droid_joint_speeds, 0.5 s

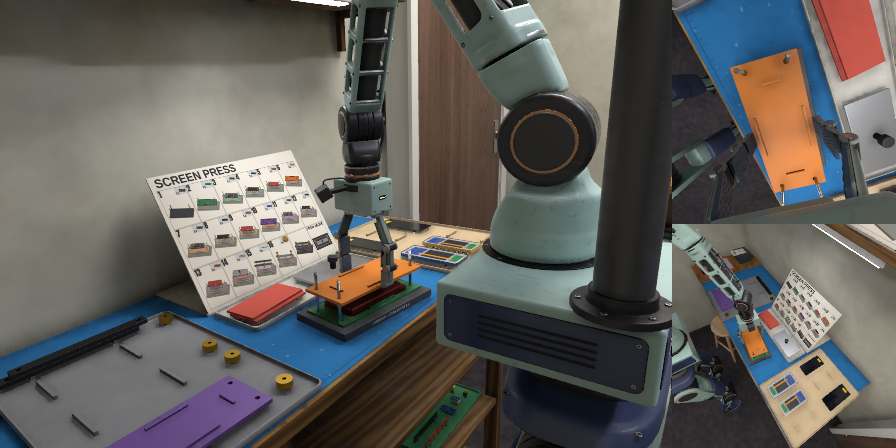R joints -8 26 -24 132 25 25 62, 373 -86 79, 1 0 -100, 99 -14 1, 95. Torso joints 430. Base. Camera -135 634 430, 60 -75 -28, -79 -61 -5

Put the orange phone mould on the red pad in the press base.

[0.10, 0.11, 0.11, -0.01, 0.10, -0.11, -0.10, 0.42, 0.000, 0.000, 0.000, 0.000]
